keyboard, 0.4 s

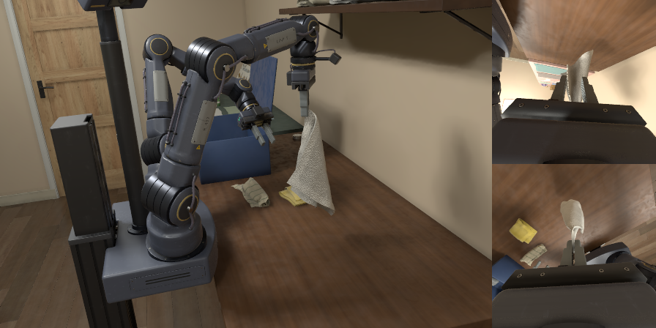R 143 284 1204, -1 100 0, -29 0 -96, 3. L 37 415 1391, 35 65 -68, 89 0 46, 28. Base. Camera 711, -3 33 94, 100 8 0

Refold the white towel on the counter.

R> x2 L> d7 f13 s26 k1 q1 l1 z3
